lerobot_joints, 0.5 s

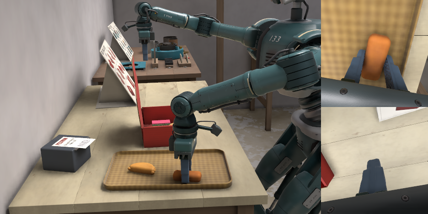R joints 101 47 -81 64 -91 108 -161, 550 -374 231, 0 0 -100, -3 -100 0, 0. L joints 105 60 -124 96 -84 69 17, 464 356 19, 0 0 -100, 27 96 0, 34. Torso joints 326. Base. Camera 579 1367 538, -5 -95 -30, -100 6 -4
{"right_j1.pos": 100.7, "right_j2.pos": 46.8, "right_j3.pos": -81.2, "right_j4.pos": 63.9, "right_j5.pos": -90.5, "right_j6.pos": 108.0, "right_j7.pos": -160.7, "right_grip.pos": 0, "left_j1.pos": 105.4, "left_j2.pos": 59.9, "left_j3.pos": -124.3, "left_j4.pos": 95.9, "left_j5.pos": -84.2, "left_j6.pos": 68.7, "left_j7.pos": 16.9, "left_grip.pos": 31, "t1.pos": 325.6, "forward.pos": 0.0, "left.pos": 0.0, "turn_left.pos": 0.0}

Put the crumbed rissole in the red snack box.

{"right_j1.pos": 100.7, "right_j2.pos": 46.9, "right_j3.pos": -81.2, "right_j4.pos": 63.9, "right_j5.pos": -90.5, "right_j6.pos": 108.0, "right_j7.pos": -160.7, "right_grip.pos": 0, "left_j1.pos": 108.6, "left_j2.pos": 61.1, "left_j3.pos": -122.9, "left_j4.pos": 97.4, "left_j5.pos": -83.2, "left_j6.pos": 72.7, "left_j7.pos": 17.1, "left_grip.pos": 29, "t1.pos": 325.6, "forward.pos": -0.2, "left.pos": -0.2, "turn_left.pos": 0.0}
